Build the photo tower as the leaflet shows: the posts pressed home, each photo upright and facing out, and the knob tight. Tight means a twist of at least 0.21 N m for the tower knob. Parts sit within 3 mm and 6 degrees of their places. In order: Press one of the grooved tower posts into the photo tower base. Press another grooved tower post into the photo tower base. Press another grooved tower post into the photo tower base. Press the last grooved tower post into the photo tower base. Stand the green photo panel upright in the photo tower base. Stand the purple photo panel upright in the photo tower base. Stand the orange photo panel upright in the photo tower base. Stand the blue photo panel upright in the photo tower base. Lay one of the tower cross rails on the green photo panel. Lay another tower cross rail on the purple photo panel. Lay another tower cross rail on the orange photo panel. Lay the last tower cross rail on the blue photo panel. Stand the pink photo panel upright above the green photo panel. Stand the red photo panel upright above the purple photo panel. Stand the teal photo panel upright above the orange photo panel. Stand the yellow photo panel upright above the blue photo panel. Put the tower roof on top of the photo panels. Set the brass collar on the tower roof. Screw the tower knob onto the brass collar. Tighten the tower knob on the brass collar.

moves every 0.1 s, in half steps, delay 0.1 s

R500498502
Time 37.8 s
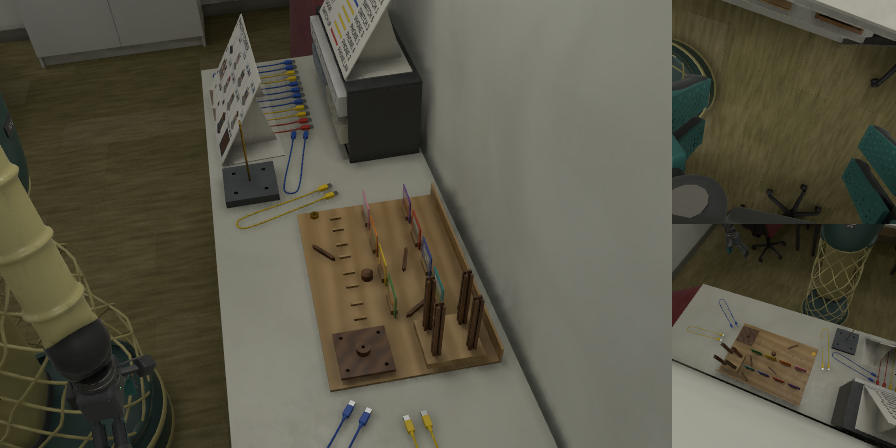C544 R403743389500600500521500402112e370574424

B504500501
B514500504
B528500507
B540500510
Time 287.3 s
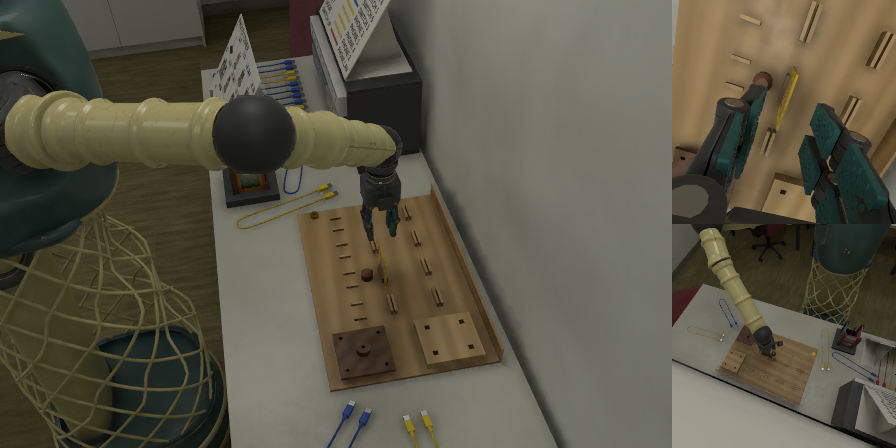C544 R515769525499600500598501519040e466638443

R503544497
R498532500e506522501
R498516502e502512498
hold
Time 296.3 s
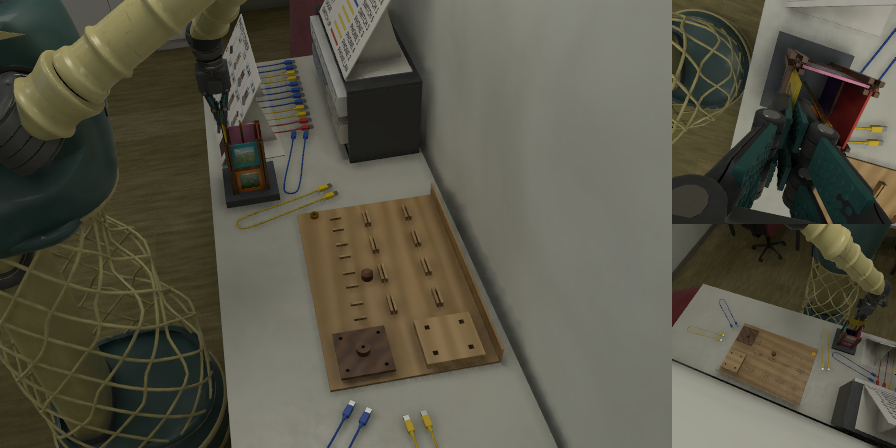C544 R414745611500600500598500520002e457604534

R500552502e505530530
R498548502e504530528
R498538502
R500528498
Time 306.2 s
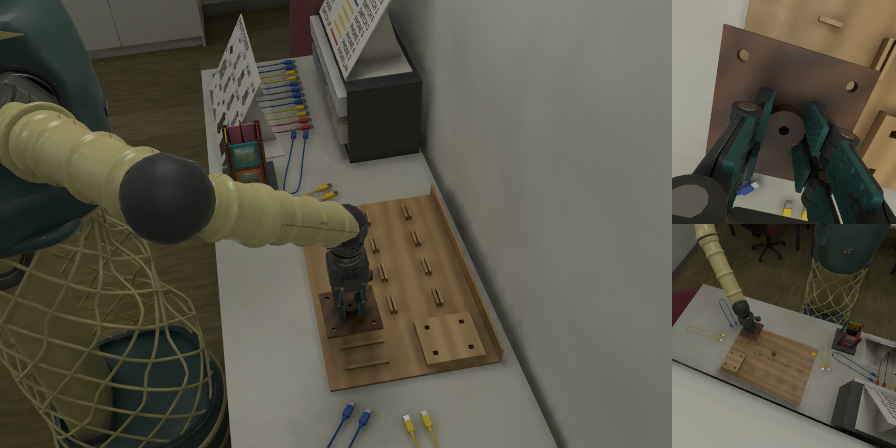C544 R493772481500600500599500517026e444631410

R456458593e525466545
R454456592e524466547
R453454590e522466548
R455454590e523466550
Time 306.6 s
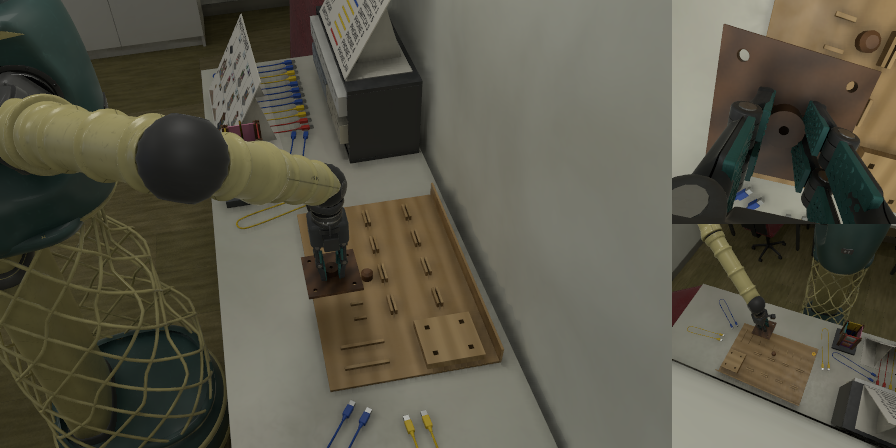C544 R483763501500600499599500517026e449623421

R456454593e524466557
R456456593e525466563
R456458595e524466565
R454458594e524470573
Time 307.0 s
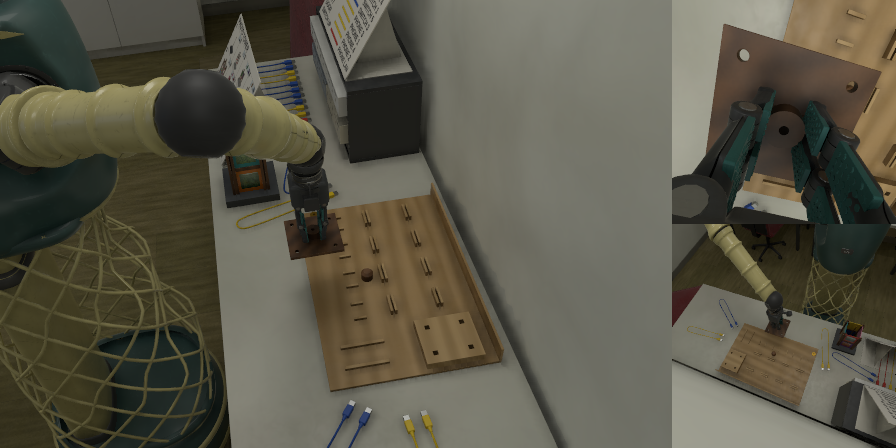C544 R475755518500600499599500517026e453617431

R454460592502498500500e520468572
R455460588e516468571
R456460586e515470571
R453458588e512468574
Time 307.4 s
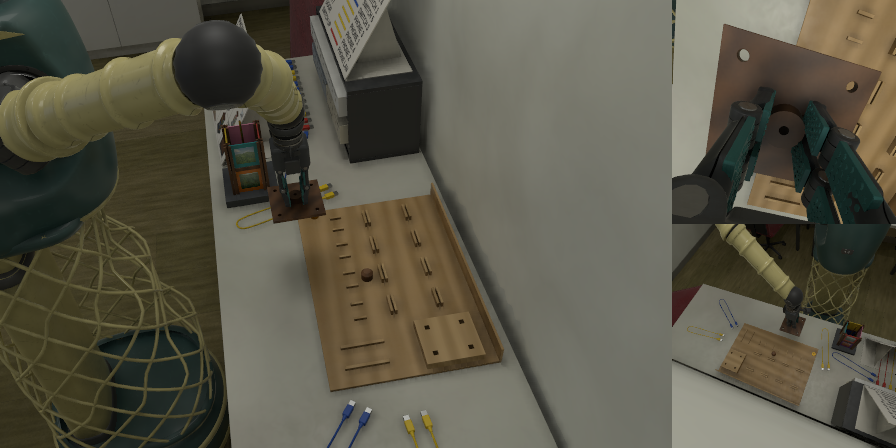C544 R464746538501600499598500518026e457610447

R451458589e511470578
R451458589e507472577
R453460588e505474579
R453458588e501474578
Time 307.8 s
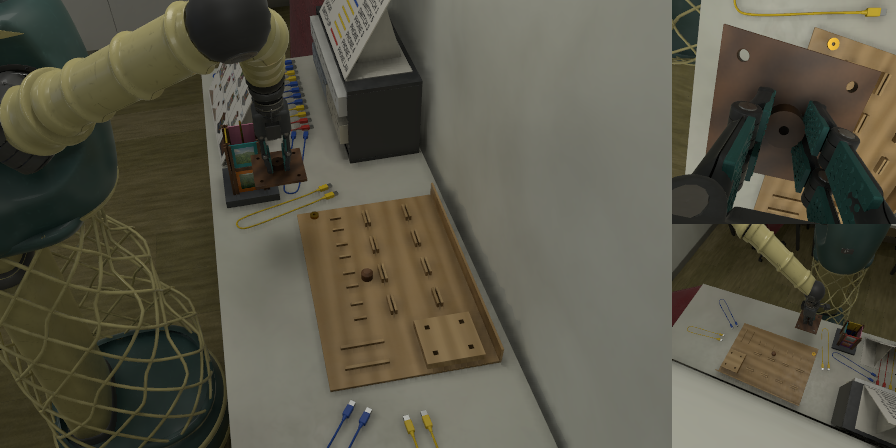C544 R454737557501600499598500518026e459602465

R453456590e498474580
R452456592e494476579
R454454592e493476576
R457454591e491478576
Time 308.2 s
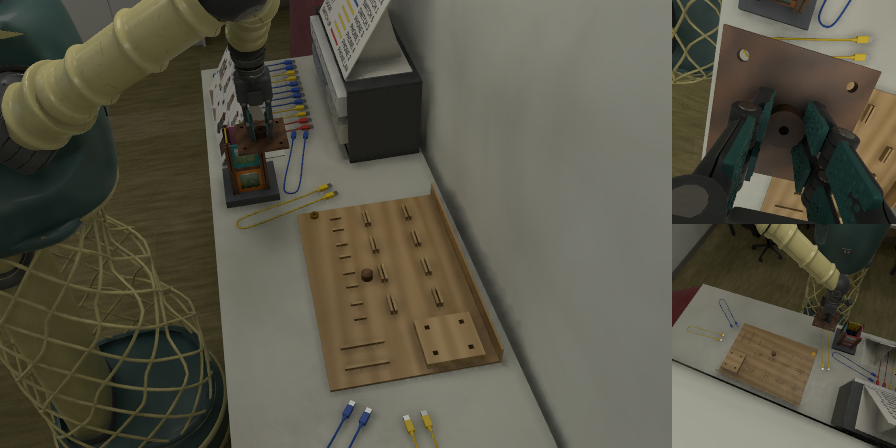C544 R442726579500600499598500518026e458595487

R459456591e488480577
R455464590e486484579
R453472588e486490579
R457494578
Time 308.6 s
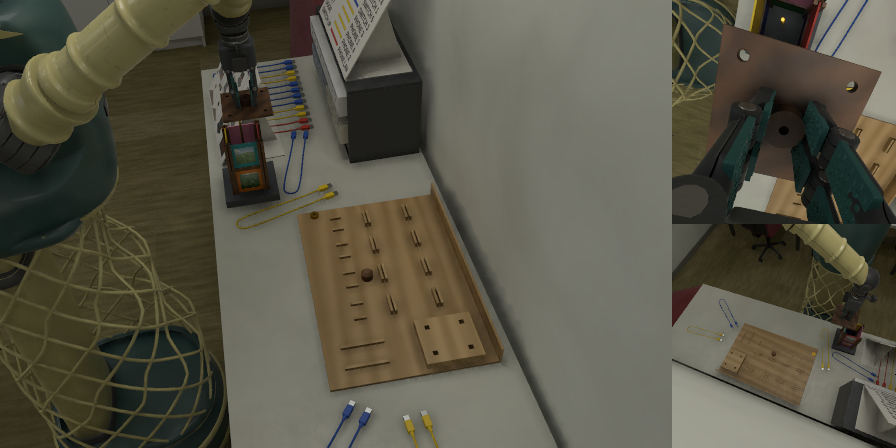C544 R432718599500600500598500518026e455591505

R464520566502498502500
R477542548
R487560530e507528559
R493574515e513536550
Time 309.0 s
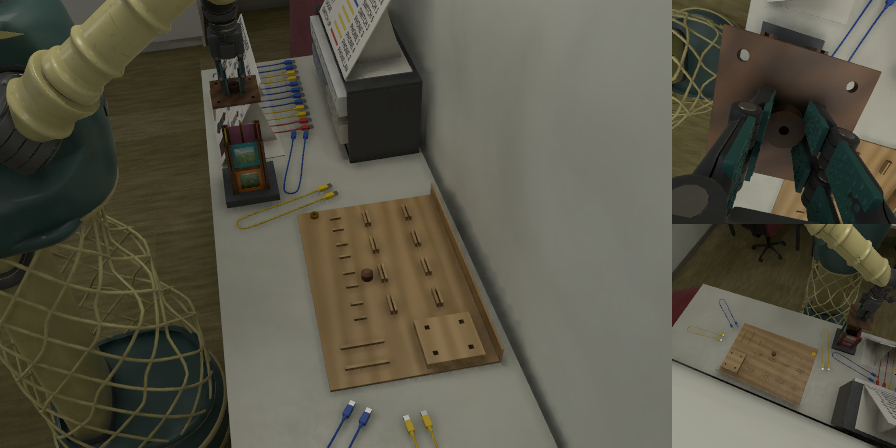C544 R425723612499600500598501519026e455595521

R497576505e512536546
R500560500e509528533
R500538498e504518519
R500516498e500508508
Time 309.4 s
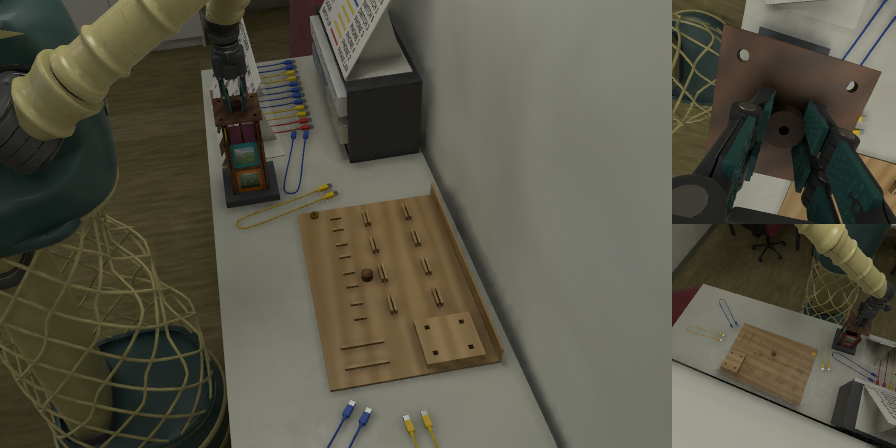C544 R424737613499600500598501519026e457600528

Re499502504
hold
R500500500
hold
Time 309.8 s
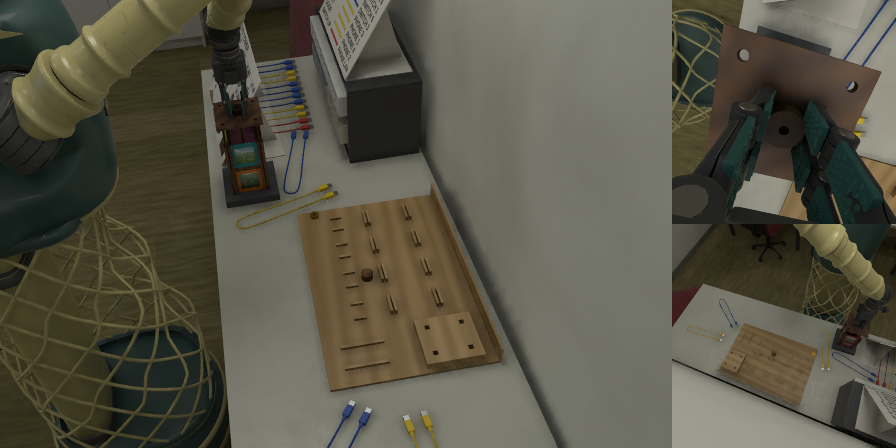C544 R424739613499600500598501519026e457601529

hold
R500510500498502498500
R500520500
R500520500e504512511
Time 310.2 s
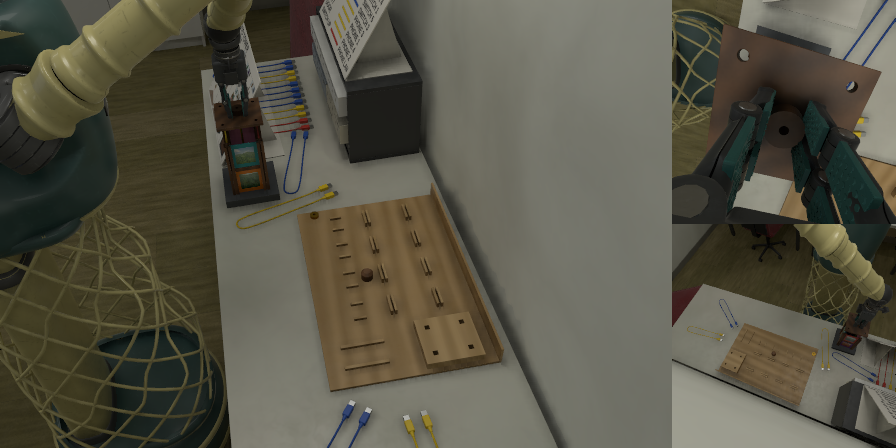C544 R424741613500600500598500518026e456601531

R500518500e505514505
R500516498
R500512500
hold
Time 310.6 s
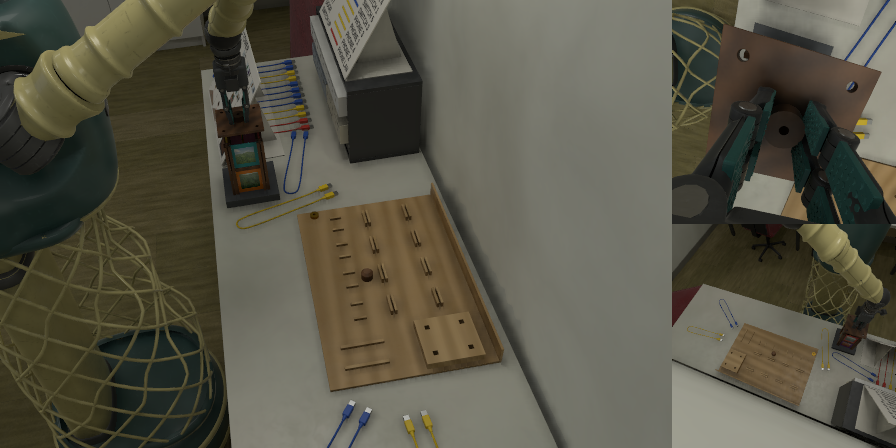C544 R425745613500600500598500518026e457604533

R500502500
hold
hold
hold
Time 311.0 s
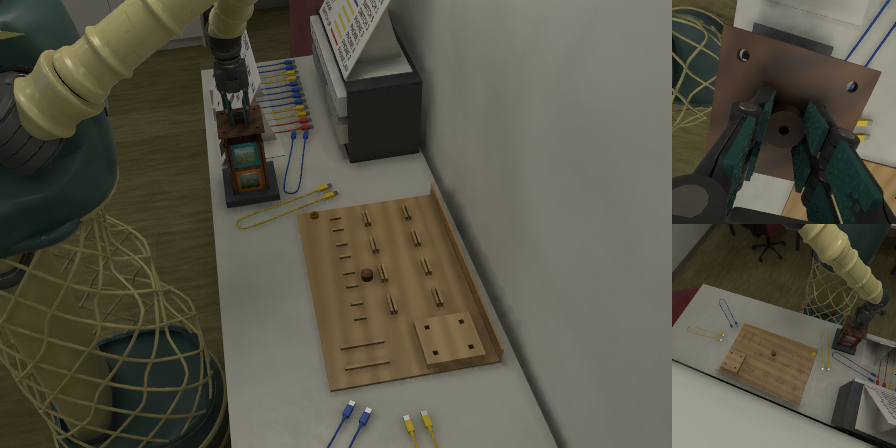C544 R425745613500600500598500518026e457604533

hold
R500504502
R500512500
R500516500
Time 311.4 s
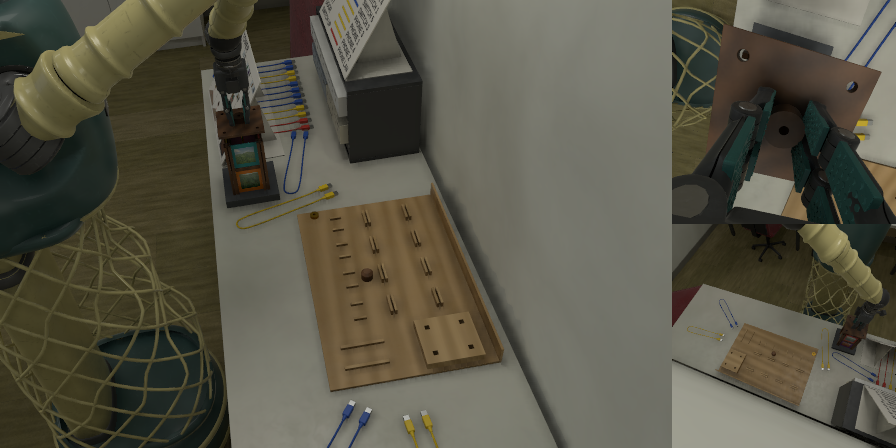C544 R425746613500600500598500518026e457604533

R500516500
R500514500
R500512500
R500514500
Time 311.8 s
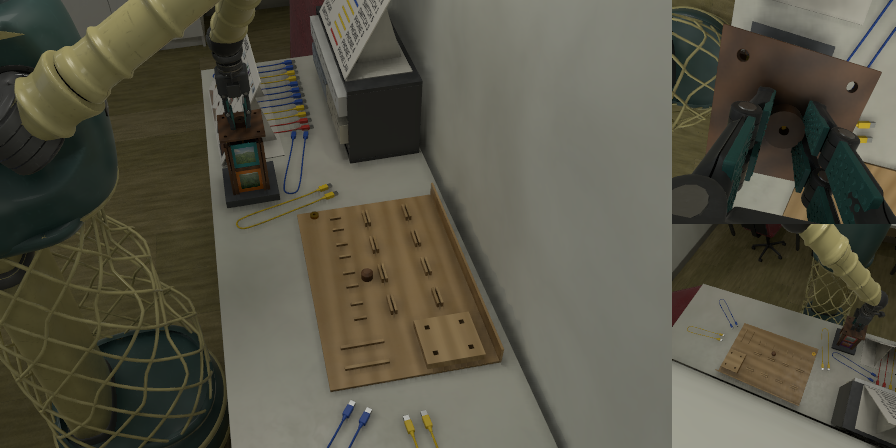C544 R425748613500600500598500518026e457605535

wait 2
R500512502
R500510502
R498510502
R498512502
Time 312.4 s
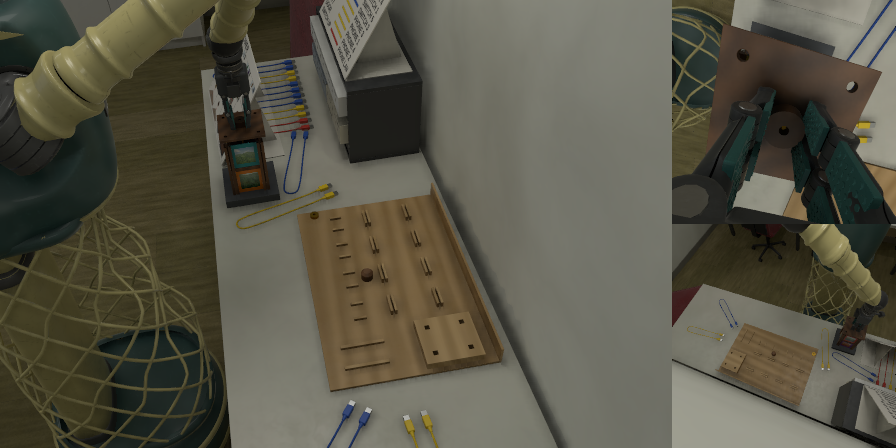C544 R425748613500600500598500518026e457605535

R498512500
Re505510503
R498514498
hold
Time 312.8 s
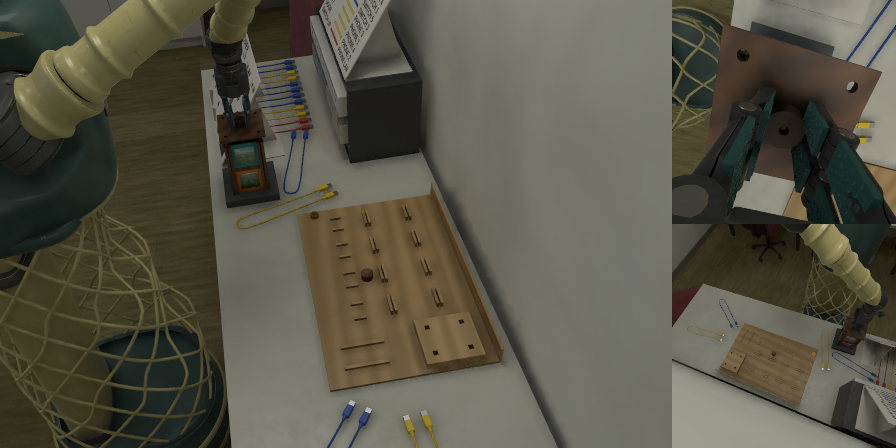C544 R425748613501600500598499518026e457605535

hold
R500514498
R500514500
hold
R498516500
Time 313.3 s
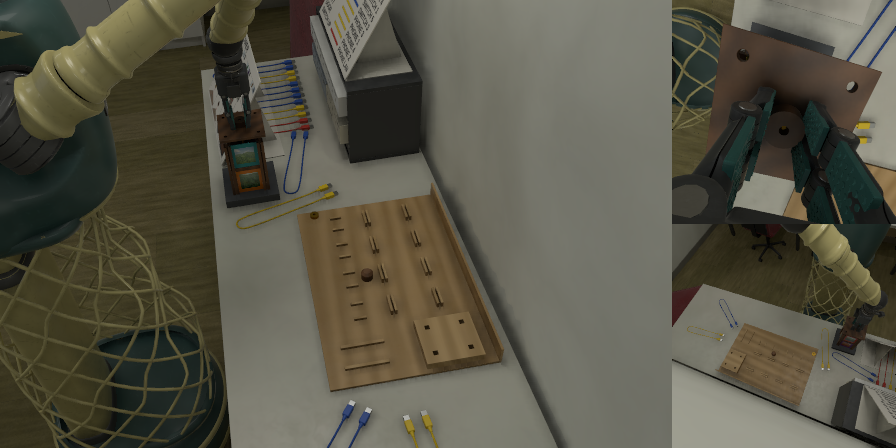C544 R425748613500600500598500518026e458606534

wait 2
R498514502
R500512502
R498512502
hold
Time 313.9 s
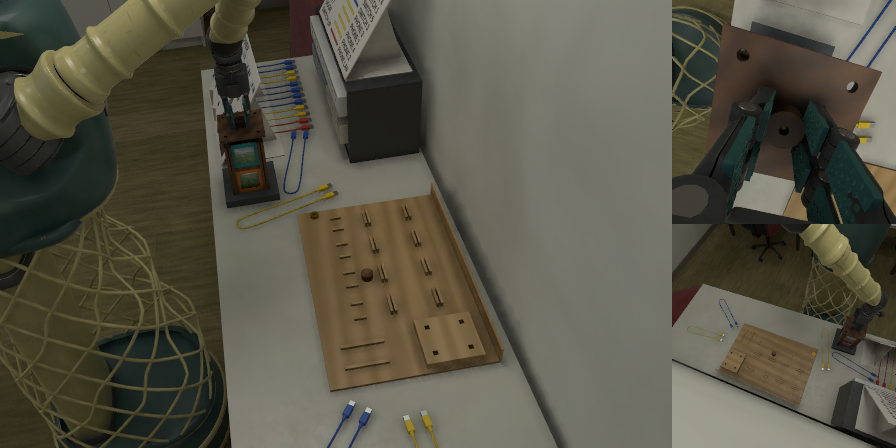C544 R425748613500600500598500518026e457606535

R496514499
R497514497
hold
R499514496
